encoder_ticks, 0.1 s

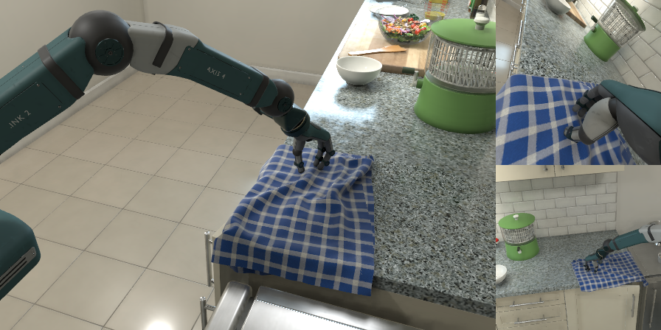R joints 43 52 70 20 0, 602 -481 926, 1 0 -100, 73 -68 1, 32, tips 15 23 124, 21 70 125, 4 70 125. Torso joints 631. Camera -310 -640 1523, 79 27 -55, 33 -94 1
2536,2643,2847,2278,2052,32,15,23,124,21,70,125,4,70,125,631

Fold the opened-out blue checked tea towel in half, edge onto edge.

2538,2649,2840,2280,2052,30,14,25,124,21,70,126,5,70,125,631
